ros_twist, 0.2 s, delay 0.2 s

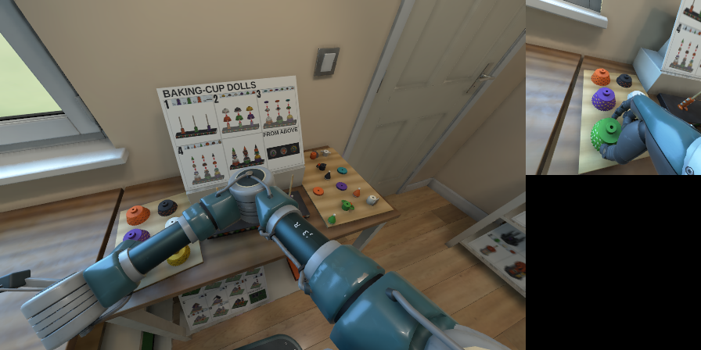R 379 271 798, 12 32 -94, 95 -33 0, 32, tips 15 14 124, 16 79 126, 6 43 68, -9 40 60, -21 40 54. Base. Head -14 43. Camera 133 -21 1280, 71 -18 -68, -25 -97 0

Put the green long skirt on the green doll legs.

twist: {linear: {x: 0.004, y: 0.000, z: 0.040}, angular: {x: 0.00, y: 0.00, z: 0.00}}
gripper: {position: 0.018}
thumb: {thumb_x: 0.000, thumb_y: 0.000, thumb_z: 0.000}
index: {index_x: 0.000, index_y: 0.000, index_z: 0.000}
middle: {middle_x: 0.000, middle_y: 0.000, middle_z: 0.000}
ring: {ring_x: 0.000, ring_y: 0.000, ring_z: 0.000}
little: {little_x: 0.000, little_y: 0.000, little_z: 0.000}
cmd_vel: {linear: {x: 0.000, y: 0.000}, angular: {z: 0.00}}
head: {pan: 0.00, tilt: 0.00}
